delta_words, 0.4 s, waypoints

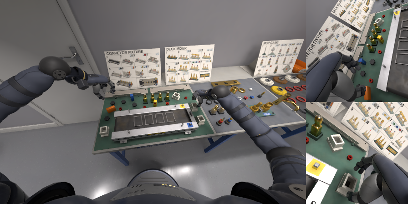R 292 533 443, 0 100 0, -6 0 100, 53, tips 15 13 125, 24 81 126, 6 81 125, -10 40 66, -21 39 60. L -234 376 364, 0 100 0, -60 0 -80, 38, tips 16 -22 124, 23 -75 125, 6 -76 124, -10 -40 65, -21 -39 59. Base. Head 0 50. Camera 602, 0 77 64, 100 0 0

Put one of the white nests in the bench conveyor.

R down 1 tipaway 0 open 1t500500500i500501500m500500500r500500499l501500500 L left 24 down 69 near 45 cw 18 open 12t500507501i500496500m500497501r500501501l500500501
